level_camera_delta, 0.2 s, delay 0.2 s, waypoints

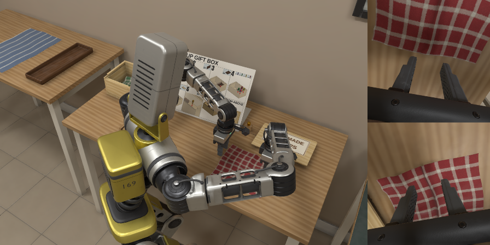R 337 1080 917, 0 100 0, -52 0 -85, 40. L 164 1081 1022, -1 100 0, -52 0 -85, 40. Base. Camera 1150, 0 67 74, 100 0 0

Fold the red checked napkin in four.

R506546501500501500500 L512544495500501499500 B500500500
